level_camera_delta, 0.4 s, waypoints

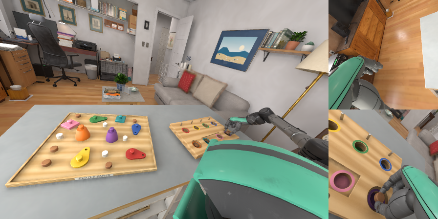R 507 368 551, 0 100 1, -46 -1 89, 8, tips 15 30 124, 15 62 125, 6 45 62, -10 42 56, -22 41 51. L -391 29 -84, 0 100 0, 81 0 -58, 96, tips 15 12 123, 21 -106 124, 4 -106 125, -13 -107 122, -28 -104 102. Base. Head -55 20. Camera 414, 10 47 87, 98 -21 0

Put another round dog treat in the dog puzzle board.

R500504500500500500492t501506498i501494498m500500500r500500500l501499500 L500500500 B500500500
